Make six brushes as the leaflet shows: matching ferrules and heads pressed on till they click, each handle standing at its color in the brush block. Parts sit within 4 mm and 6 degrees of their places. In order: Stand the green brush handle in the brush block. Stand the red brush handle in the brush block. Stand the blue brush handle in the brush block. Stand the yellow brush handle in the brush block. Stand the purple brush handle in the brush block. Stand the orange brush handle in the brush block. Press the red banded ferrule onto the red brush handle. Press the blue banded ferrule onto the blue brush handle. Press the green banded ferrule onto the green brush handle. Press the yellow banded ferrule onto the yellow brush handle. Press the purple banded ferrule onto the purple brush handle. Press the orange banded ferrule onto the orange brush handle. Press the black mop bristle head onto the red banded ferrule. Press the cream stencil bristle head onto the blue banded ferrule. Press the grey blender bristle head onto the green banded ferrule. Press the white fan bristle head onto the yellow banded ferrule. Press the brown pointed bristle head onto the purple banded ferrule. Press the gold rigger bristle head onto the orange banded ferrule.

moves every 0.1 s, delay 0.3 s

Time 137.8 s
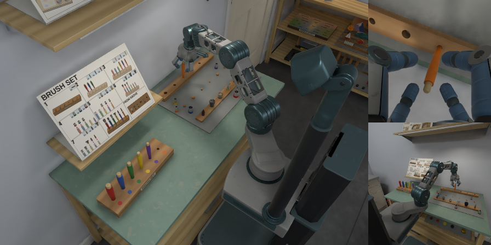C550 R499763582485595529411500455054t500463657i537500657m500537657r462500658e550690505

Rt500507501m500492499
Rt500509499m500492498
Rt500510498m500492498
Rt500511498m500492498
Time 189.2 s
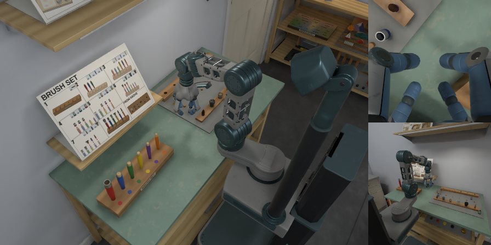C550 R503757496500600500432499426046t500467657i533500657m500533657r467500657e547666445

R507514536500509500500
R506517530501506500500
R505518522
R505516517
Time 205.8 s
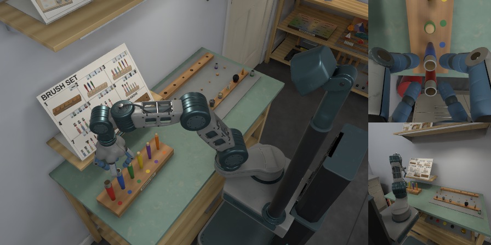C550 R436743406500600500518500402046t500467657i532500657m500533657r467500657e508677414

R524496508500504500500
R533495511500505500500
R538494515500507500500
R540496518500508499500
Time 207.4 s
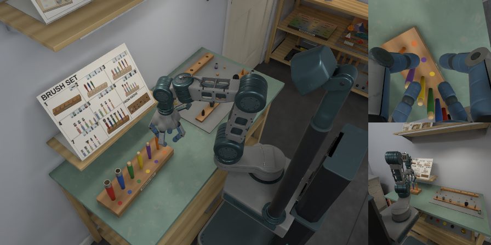C550 R486743444499600500469499405046t500467657i532500657m500533657r467500657e555667424

R530504533500512499500
R529504533500512499500
R528504534500512499500
R529505535500512500500
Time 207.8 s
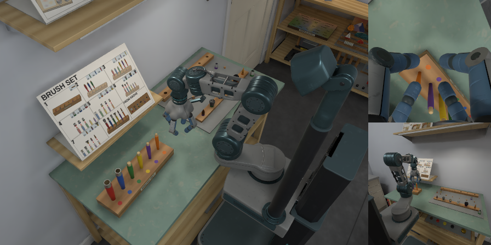C550 R498745459499600500452499412046t500467657i532500657m500533657r467500657e561669424

R530505536501512500500
R531505535501512499500e499501503
R532504534500512499500
R531504533500512500500
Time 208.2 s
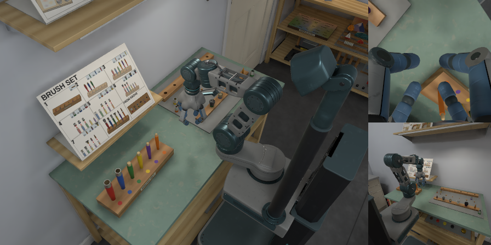C550 R511747474499600500437499422046t500467657i532500657m500533657r467500657e563670425

R531504534501512500500
R529504534501512499500
R527504534500512499500
R527504535500512500500
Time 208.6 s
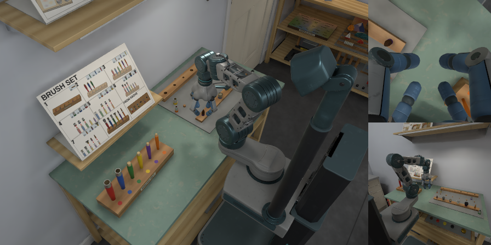C550 R524749488499600500424499435046t500467657i532500657m500533657r467500657e562670428

R529504535501512500500
R530505535501512499500
R530505535501512499500
R529504535500512500500
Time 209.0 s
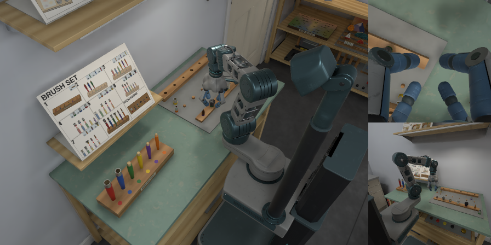C550 R536751503499600499414499449046t500467657i532500657m500533657r467500657e560668438

R529503535501512500500
R530503535501512500500
R530503535501512500500
R530504535500512500500
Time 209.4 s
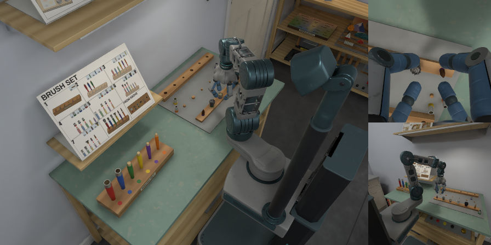C550 R548753519500600500406499465046t500467657i532500657m500533657r467500657e561666451

R530506535500512500500
R530506535501512500500
R530505534501512500500
R529504534501512499500
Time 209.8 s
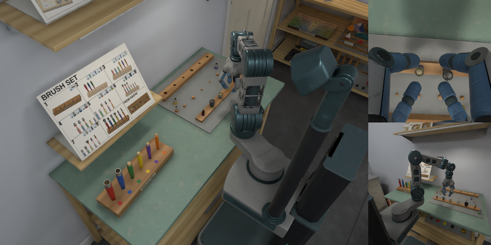C550 R561755534499600499402499483046t500467657i532500657m500533657r467500657e564667466

R528504534501512499500
R527505535501512500500
R527506536501512500500
R525506537500513500500
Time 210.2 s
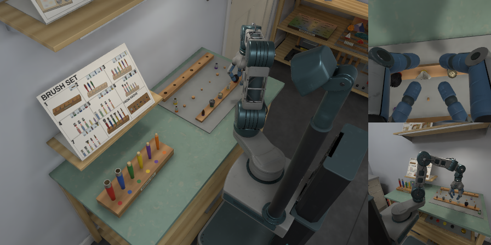C550 R574757549500600500400500500046t500467657i532500657m500533657r467500657e569669480

R523506538500513500500
R522506540501513500500
R521506541501514500500
R519506540501514500500
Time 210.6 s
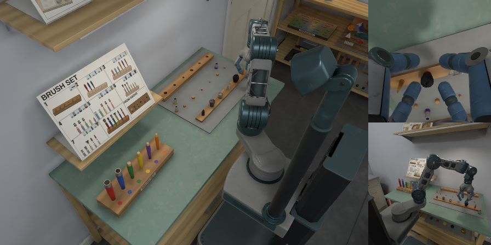C550 R584759565500600499402500519046t500467657i532500657m500533657r467500657e576676496

R518507539501514500500
R517509535501511500500
R515512530501508500500
R510515522
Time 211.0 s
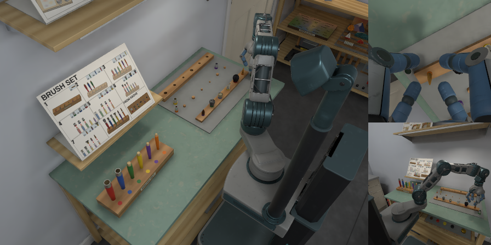C550 R593762582500600499408500539046t500467657i532500657m500533657r467500657e583687512

R506516515
R504512509
R503508506501500500500
hold
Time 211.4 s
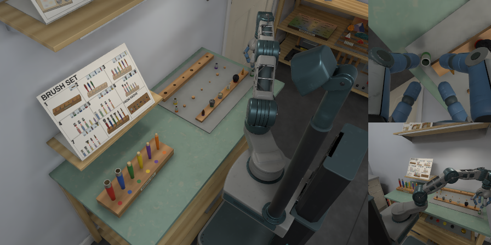C550 R598768592500600499411500546046t500467657i532500657m500533657r467500657e588699521

hold
hold
hold
hold
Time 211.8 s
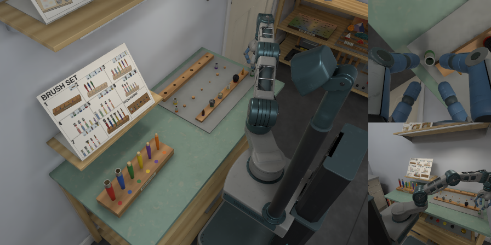C550 R598770593500600500411500546046t500467657i532500657m500533657r467500657e589701522

R500502501
R500504501
R500508501
R499512501
R499517501
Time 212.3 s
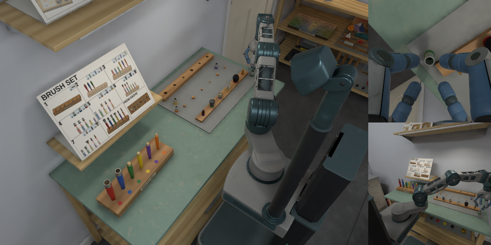C550 R598771594500600500411500546046t500467657i532500657m500533657r467500657e589701522

R500520501
R500520500
R500518500
R500515499
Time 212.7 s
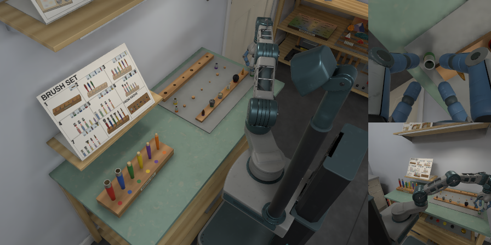C550 R598777594500600500411500546046t500467657i532500657m500533657r467500657e588703523

R500512499
R500507500
R499504500
hold
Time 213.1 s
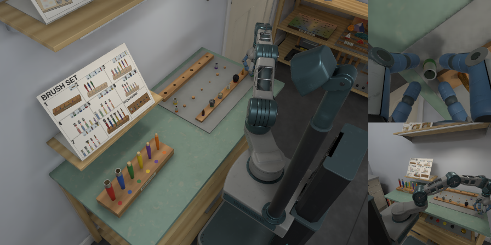C550 R598784594500600500411500546046t500467657i532500657m500533657r467500657e588705524

hold
R500500500
hold
Rt500506500i495500500m500495500r505500500
Rt500512500i489500500m500489500r511500500
Rt500512500i489500500m500489500r511500500
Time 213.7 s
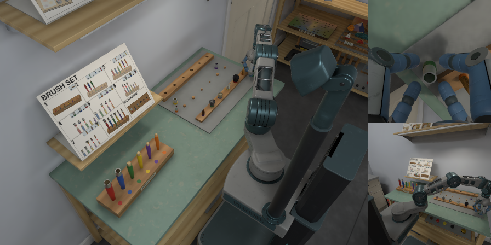C550 R598785594500600500411500546046t500467657i532500657m500533657r467500657e588705524

Rt500512500i489500500m500489500r512500500
Rt500505500i496500500m500495500r505500500
Rt500504500i496500500m500495500r505500500
Rt500504498i496500498m500495498r505500498
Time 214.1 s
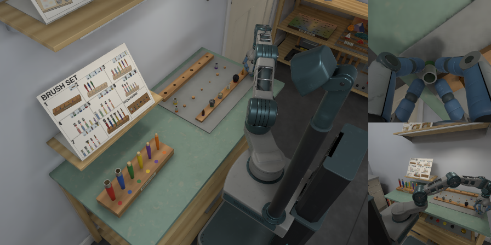C550 R598785594500600500411500546023t500480658i522500657m500522657r478500657e588705524

Rt500511494i484500492m500484492r516500492
Rt500514492i480500489m500480488r520500488
Rt500512494i482500491m500481490r518500490
Rt500512494i483500491m500481490r518500490
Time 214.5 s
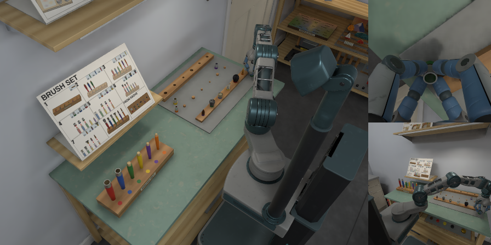C550 R598785594500600500411500546016t500484657i518500656m500519657r483500657e588705524

Ri482500490m500480489r519500490
hold
hold
R500496499
R500491499
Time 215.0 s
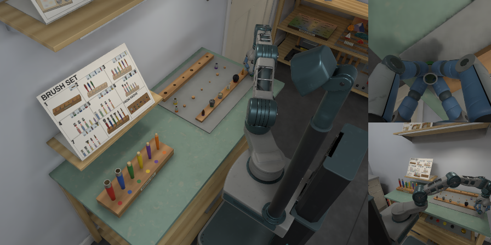C550 R598785594500600500411500546014t500484656i517500656m500518657r483500656e588705524

R500483500
R500475499
R498470494500499500500
R494468488500497500500
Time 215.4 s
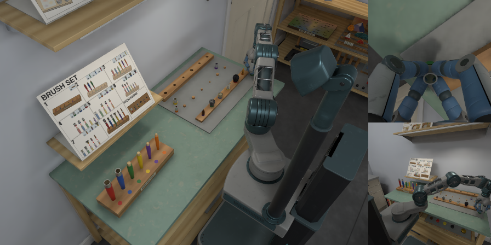C550 R598782594500600500411500546014t500484656i517500656m500518657r483500657e588704523

R488472478500493500500
R484478469500489500500t500513493i481500489m500479488r520500488
R483482464499487500500i480500488m500478487r521500487e480467469
R482484463499487500500t500516491i477500486m500475484r524500485
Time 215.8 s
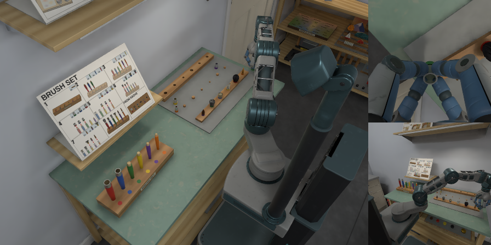C550 R596769589500600501409499541014t500484656i517500656m500518657r483500657e586694518

R481485463499487500500t500517490i475500484m500473482r526500483
R481486463499488499500i474500484m500472482
R480487463499488499500t500518490r527500483
R476489463499488500500t500518489i473500483m500471481r528500482
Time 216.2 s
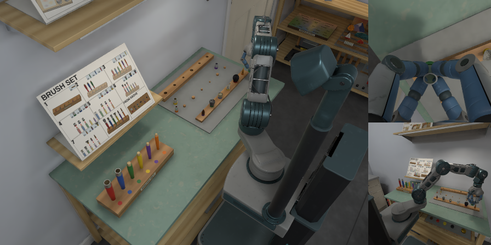C550 R588762573499600501403499523014t500485656i517500656m500518656r484500656e578680503

R474491464499488500500
R473493465499489500500
R471494465499489500500
R471494464499489500500t500519489i472500482m500470480r529500481
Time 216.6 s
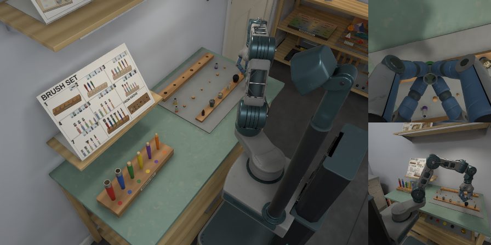C550 R578757558500600501400500505014t500485656i517500656m500518656r484500656e571672488

R472495464499489500500
R473496465499489500500i471500481r529500480
R473495465499488500500
R473494465499488500500
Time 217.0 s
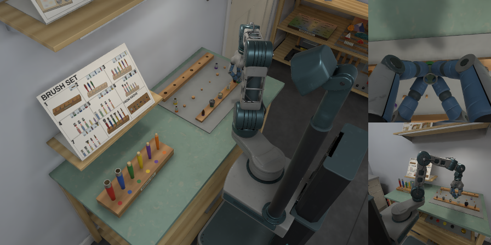C550 R566755542500600501401500489014t500485656i517500656m500517656r484500656e565667473

R473494465499489500500
R473494466499489500500
R471494467500489500500
R470495466500489500500
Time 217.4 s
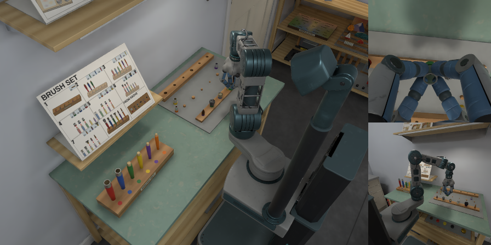C550 R555753527500600501404500472013t500485656i517500656m500517656r484500656e561666458

R470495466499489500500
R472495466499489500500
R473495466499489500500
R473494465499489500500
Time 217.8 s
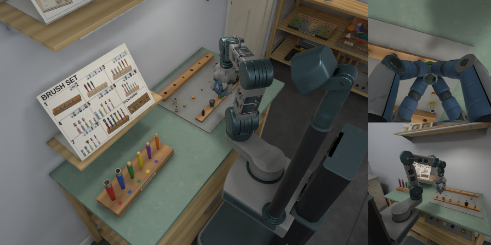C550 R542750512500600501410500457013t500485656i517500656m500517656r484500656e559667444

R472494466499488501500
R472494465499488501500
R471494465500489500500
R470495464500489500500e502503483
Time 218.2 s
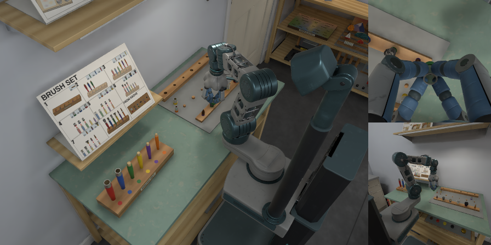C550 R531748497500600500418500442013t500485656i517500656m500517656r484500656e561669433

R470496465499487500500
R470496467499487500500
R469496467499487500500
R468496467500486501500
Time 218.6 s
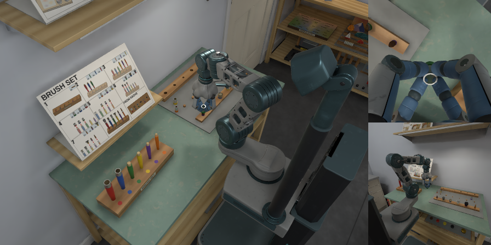C550 R518746482500600501430500429013t500485656i516500656m500517656r484500656e563670426

R469496466500486501500
R470496467499486500500
R470496468499486500500
R469496468500486501500i472500482m500469479
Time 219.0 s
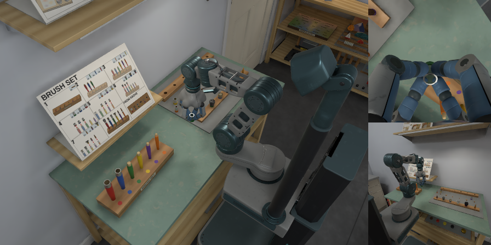C550 R505744467500600501446501416013t500485656i516500656m500517656r484500656e563669424

R470496467500487501500e487497498
R471497467499487500500
R470498468499486500500
R470498468500486501500
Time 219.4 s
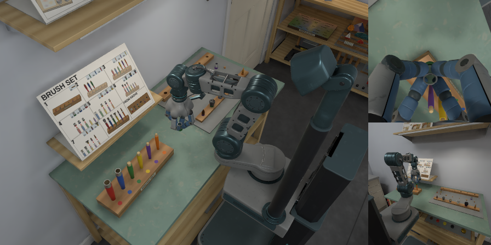C550 R492742453500600501464501407013t500485656i516500656m500517656r484500656e558668425

R471497467500486501500
R471496466499487501500
R470496468499487500500
R469496470500486500500
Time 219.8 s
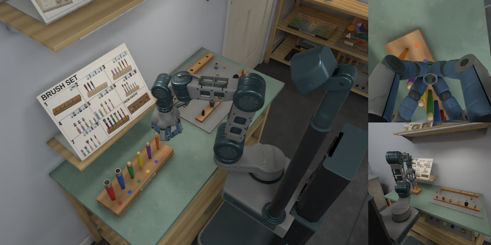C550 R479741439500600501484501401013t500485656i516500656m500517656r484500656e550666425

R466497474500487501500
R464498479500489501500
R462499484499491501500
R460500487499492501500
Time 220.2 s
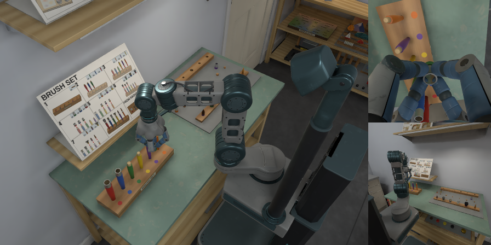C550 R466740426500600501503501400013t500485656i516500656m500517656r484500656e537666423

R464504491500493501500
R471509494500494501500
R482515496
R491518498
